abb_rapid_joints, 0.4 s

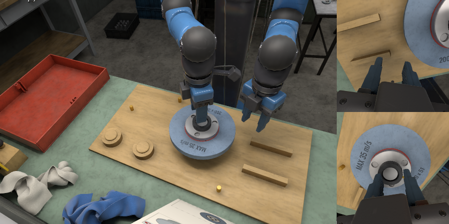R joints -34 27 83 0 -109 86, 504 66 1005, 1 0 -100, -80 -60 -1, 40. L joints 1 3 110 2 -109 -26, 460 214 976, 8 -4 -100, -43 -90 0, 40. Torso joints 802. Base. Camera 912 224 1526, -55 -35 -76, -43 90 -10
T_ROB_R: MoveAbsJ [-33.6,26.7,82.6,0.0,-108.8,86.4], vmax, fine, tool0;
T_ROB_R: g_MoveTo 40.5;
T_ROB_L: MoveAbsJ [1.0,3.1,110.4,2.3,-109.0,-25.6], vmax, fine, tool0;
T_ROB_L: g_MoveTo 40.1;
Set_torso [801.9];
Set_base [0.0,0.0,0.0];

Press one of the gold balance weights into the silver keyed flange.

T_ROB_R: MoveAbsJ [-26.2,18.5,95.6,-0.4,-112.8,46.5], vmax, fine, tool0;
T_ROB_L: MoveAbsJ [-2.4,19.5,88.5,-0.3,-105.6,3.7], vmax, fine, tool0;
Set_base [-0.1,-0.1,0.0];
